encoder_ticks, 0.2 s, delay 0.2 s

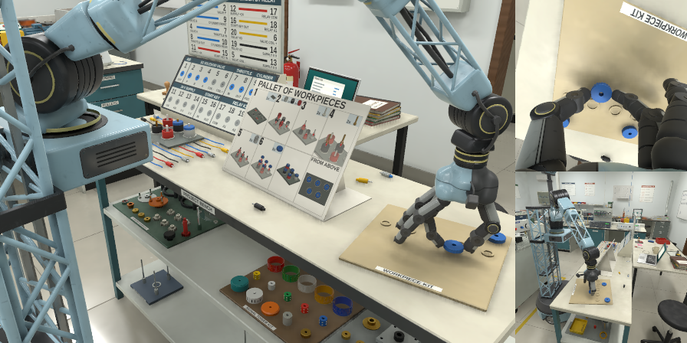R joints 59 58 15 81 -18 43 -151, 564 -601 44, 1 0 -100, -39 92 0, 36, tips 0 -30 176, 30 109 168, 0 29 178, -30 109 169. Torso joints 582. Base. Camera -310 -841 566, 68 62 -41, 67 -74 -1
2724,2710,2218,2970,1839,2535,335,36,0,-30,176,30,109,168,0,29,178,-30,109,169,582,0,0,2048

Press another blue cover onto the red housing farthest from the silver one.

2726,2706,2220,2969,1840,2542,334,20,0,-27,175,30,110,169,0,24,177,-30,110,168,582,0,0,2048
